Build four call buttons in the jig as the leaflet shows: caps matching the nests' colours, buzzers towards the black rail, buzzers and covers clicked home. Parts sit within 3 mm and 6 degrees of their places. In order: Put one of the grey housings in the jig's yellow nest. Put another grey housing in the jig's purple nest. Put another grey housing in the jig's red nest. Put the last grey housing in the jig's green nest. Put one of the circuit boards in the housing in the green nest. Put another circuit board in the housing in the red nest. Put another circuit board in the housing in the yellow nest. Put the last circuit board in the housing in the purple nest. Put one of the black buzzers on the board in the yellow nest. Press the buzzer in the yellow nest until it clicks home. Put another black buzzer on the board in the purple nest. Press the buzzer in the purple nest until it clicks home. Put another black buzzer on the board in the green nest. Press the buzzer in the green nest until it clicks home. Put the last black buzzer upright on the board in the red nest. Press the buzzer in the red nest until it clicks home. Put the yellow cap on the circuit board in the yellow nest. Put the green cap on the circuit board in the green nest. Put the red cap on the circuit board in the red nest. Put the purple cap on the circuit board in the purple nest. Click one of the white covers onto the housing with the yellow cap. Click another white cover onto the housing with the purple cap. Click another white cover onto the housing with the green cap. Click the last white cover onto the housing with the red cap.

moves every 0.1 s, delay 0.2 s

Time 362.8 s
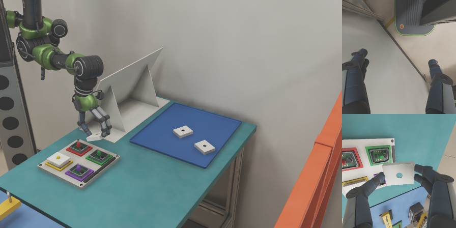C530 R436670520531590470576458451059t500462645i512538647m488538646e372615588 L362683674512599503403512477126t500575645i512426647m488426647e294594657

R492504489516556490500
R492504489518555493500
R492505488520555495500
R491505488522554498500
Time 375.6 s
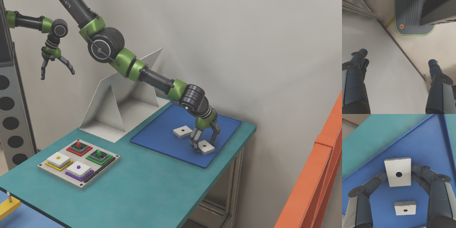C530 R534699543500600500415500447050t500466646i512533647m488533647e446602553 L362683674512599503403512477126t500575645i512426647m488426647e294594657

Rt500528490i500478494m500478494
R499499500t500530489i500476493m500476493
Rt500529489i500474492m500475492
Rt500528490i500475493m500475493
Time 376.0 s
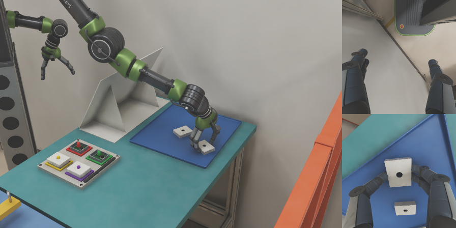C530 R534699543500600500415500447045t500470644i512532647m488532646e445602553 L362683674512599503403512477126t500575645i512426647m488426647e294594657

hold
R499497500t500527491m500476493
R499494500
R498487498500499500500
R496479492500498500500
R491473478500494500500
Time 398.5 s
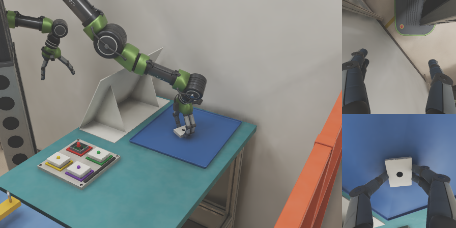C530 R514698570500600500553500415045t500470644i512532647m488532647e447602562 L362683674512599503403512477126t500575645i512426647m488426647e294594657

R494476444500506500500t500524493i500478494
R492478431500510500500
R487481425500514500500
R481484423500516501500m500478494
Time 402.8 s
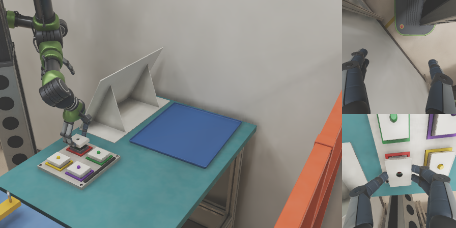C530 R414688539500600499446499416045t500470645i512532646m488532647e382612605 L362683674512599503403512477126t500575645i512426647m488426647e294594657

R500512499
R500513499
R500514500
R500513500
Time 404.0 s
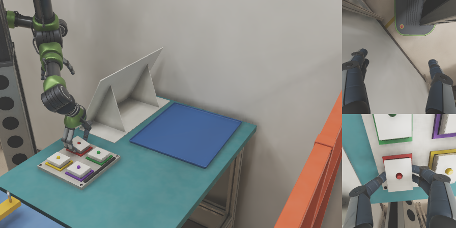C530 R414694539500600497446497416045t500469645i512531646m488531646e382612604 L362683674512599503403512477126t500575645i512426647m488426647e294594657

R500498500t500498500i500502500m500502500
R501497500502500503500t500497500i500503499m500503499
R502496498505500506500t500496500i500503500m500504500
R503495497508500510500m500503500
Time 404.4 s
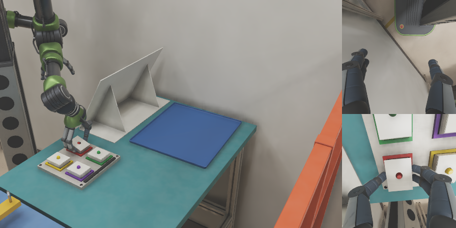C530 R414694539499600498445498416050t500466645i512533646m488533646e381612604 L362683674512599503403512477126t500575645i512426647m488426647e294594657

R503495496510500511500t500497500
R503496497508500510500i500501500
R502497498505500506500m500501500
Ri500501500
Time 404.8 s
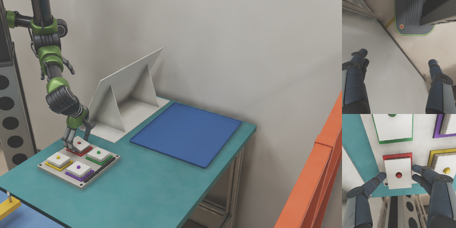C530 R415692538489599506446499416056t500463645i512536646m488536646e381614598 L362683674512599503403512477126t500575645i512426647m488426647e294594657

R500499500501500501500t500499501i500501501
hold
hold
hold
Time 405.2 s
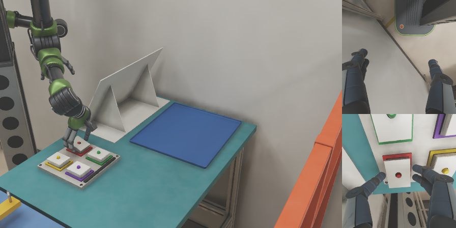C530 R415692538485599509446500416058t500462645i512537646m488537646e381615595 L362683674512599503403512477126t500575645i512426647m488426647e294594657

hold
Rt500505500i500495500m500495501
R501501500
Rt500505500i500495500m500495500
Rt500505500i500494500m500495500
R500500500t500506499i500495499m500495499
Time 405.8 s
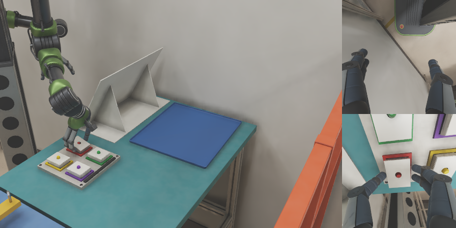C530 R415692538485598509446500416053t500464646i512534647m488534647e381615594 L362683674512599503403512477126t500575645i512426647m488426647e294594657

Rt500518495i500487497m500486497
Rt500529490i500479494m500478494
Rt500530489i500477493m500476493
Rt500528490i500476493
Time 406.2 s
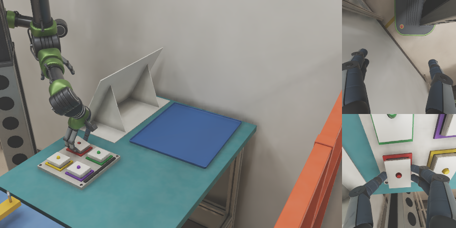C530 R415692538485598509446500416047t500467645i512531647m488531647e381615594 L362683674512599503403512477126t500575645i512426647m488426647e294594657

Rt500526491i500477493
hold
Rt500525492i500478494m500477494
R500499500
R500498500
R501496500
R502494499
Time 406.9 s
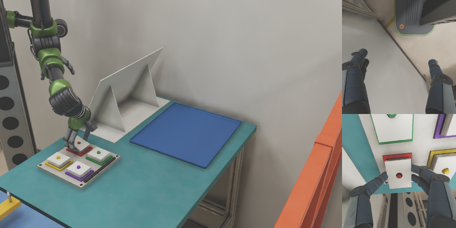C530 R415692538485598509446500416045t500469645i512531647m488531647e381615594 L362683674512599503403512477126t500575645i512426647m488426647e294594657

R501491500499500498500
R499488500496500494500t500524493i500479494m500478494
R497486502494500490500
R496485503492500488500
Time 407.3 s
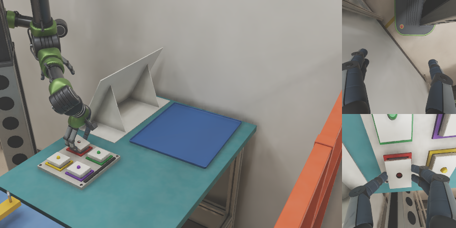C530 R415690538486599509446500416045t500469645i512531647m488531647e381615595 L362683674512599503403512477126t500575645i512426647m488426647e294594657

R496485504492500487500
R496485503492500487500
R497487502493500489500
hold
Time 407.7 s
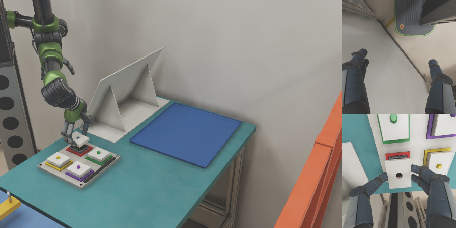C530 R414686538498600501446500416045t500469645i512531647m488531647e381612603 L362683674512599503403512477126t500575645i512426647m488426647e294594657

hold
hold
hold
hold
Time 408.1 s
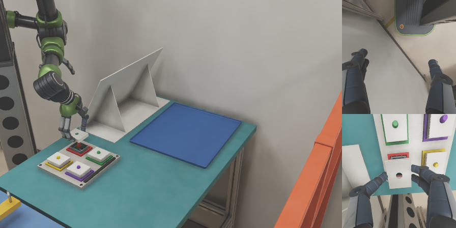C530 R414682539508600495446500416045t500469645i512531647m488531647e384610609 L362683674512599503403512477126t500575645i512426647m488426647e294594657

hold
hold
R500506500498500500500
R500512501497500499500
R500519501
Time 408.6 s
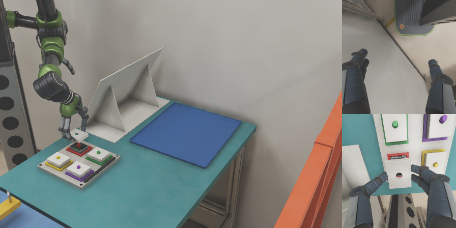C530 R414682539508600495446500416045t500469645i512531647m488531647e384610609 L362683674512599503403512477126t500575645i512426647m488426647e294594657

R500521501
R500519500499500500500
R500515500
R501509500
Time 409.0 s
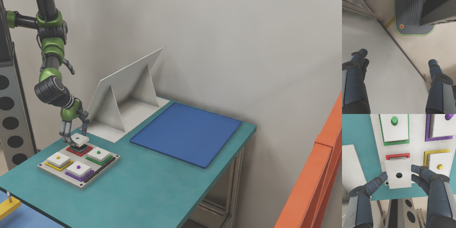C530 R414688539508599493446498416045t500469645i512531647m488531647e384610610 L362683674512599503403512477126t500575645i512426647m488426647e294594657

hold
hold
R500500500
hold
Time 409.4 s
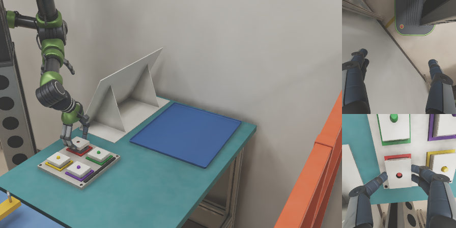C530 R414691539508599492446498416045t500469645i512531647m488531647e384610609 L362683674512599503403512477126t500575645i512426647m488426647e294594657

hold
R500501499501500501500
R500502499
R501504499501500501500
R501505500
R500505500
R500506500
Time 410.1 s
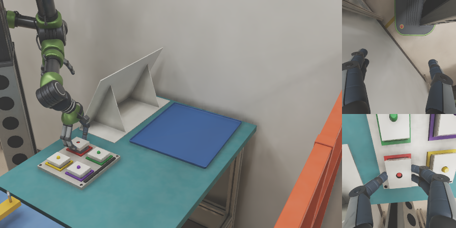C530 R414692539507599493446498416045t500469645i512531647m488531647e384611608 L362683674512599503403512477126t500575645i512426647m488426647e294594657

R500508499
R500509500
R500508500
hold
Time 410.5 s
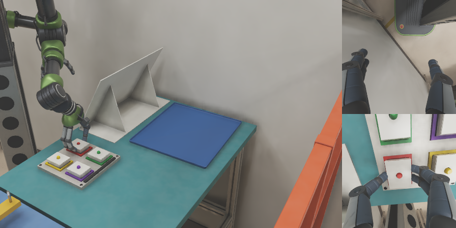C530 R414694539507599493446498416045t500469645i512531647m488531647e384611608 L362683674512599503403512477126t500575645i512426647m488426647e294594657

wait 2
R500504500t500519495i500484496m500483496
R500503500t500506499i500494499m500494499
R500502500t500499500i500501500m500501500
R500500500t500498500i500502500m500502500
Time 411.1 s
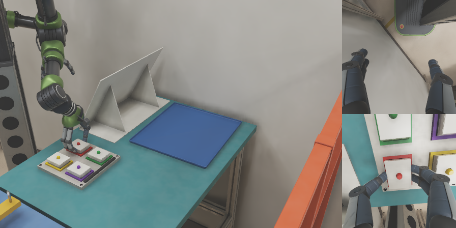C530 R414694539507599493446498416045t500469645i512531646m488531646e384611607 L362683674512599503403512477126t500575645i512426647m488426647e295594657

R500498500t500497500i500503500m500503500
R500495500t500497500i500504500m500504500
R500486500t500489500i500510500m500510500
R501476499t500491500
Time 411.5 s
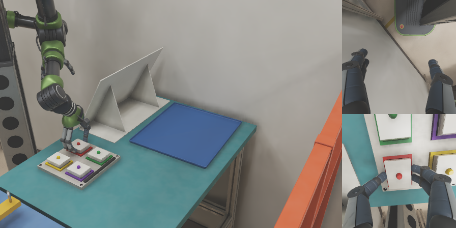C530 R414694539507599493446498416051t500466645i512534646m488533646e384611607 L362683674512599503403512477126t500575645i512426647m488426647e294594657

R507460496t500493501
R515449491501501501500
R530444482501502501500
R545448472502503502500
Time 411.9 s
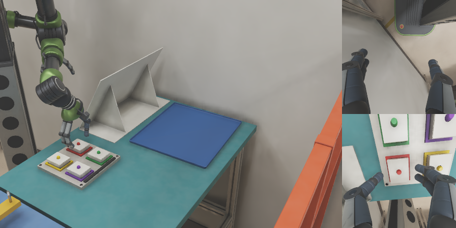C530 R415685538507599493446498416069t500456645i512542646m488542646e383610609 L362683674512599503403512477126t500575645i512426647m488426647e294594657

R558457464502503502500
R566467460503503502500
R570478458503503502500
R572486458503504502500
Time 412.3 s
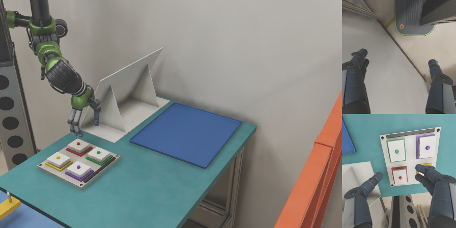C530 R429669529504600494443498418070t500456646i512543646m488543646e379614598 L362683674512599503403512477126t500575645i512426647m488426647e294594657

R570493459503504501500
R566498462503503501500
R557503466502503501500
R549507471
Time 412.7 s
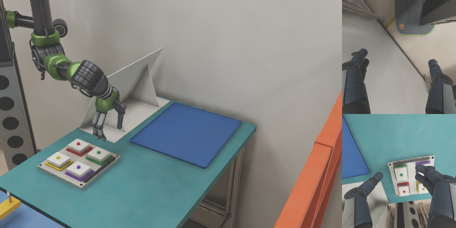C530 R452665515501600498440499420070t500456646i512543646m488543646e388620573 L362683674512599503403512477126t500575645i512426647m488426647e294594657

R538511477501502500500
R529514483
R518514490501501500500
R510512495500501500500
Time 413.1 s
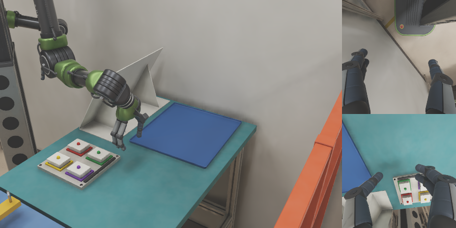C530 R468667505500600500438500422070t500456646i512543646m488543646e401619558 L362683674512599503403512477126t500575645i512426647m488426647e294594657

R504507498
hold
hold
hold
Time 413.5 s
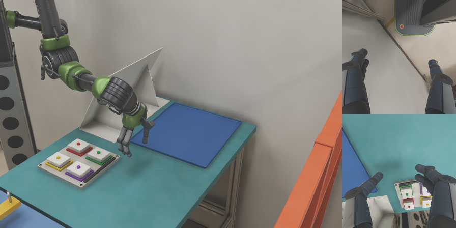C530 R472671503499600500437500422070t500456646i512543646m488543646e404618554 L362683674512599503403512477126t500575645i512426647m488426647e294594657

hold
hold
hold
hold
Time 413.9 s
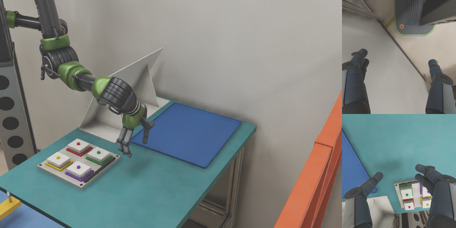C530 R472671503500600500437500422070t500456646i512543646m488543646e404618554 L362683674512599503403512477126t500575645i512426647m488426647e294594657

hold
R499499501
hold
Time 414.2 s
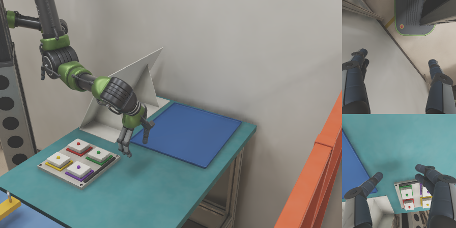C530 R472671503500600500437500422070t500456646i512543646m488543646e404618554 L362683674512599503403512477126t500575645i512426647m488426647e294594657

hold
R499500501
done
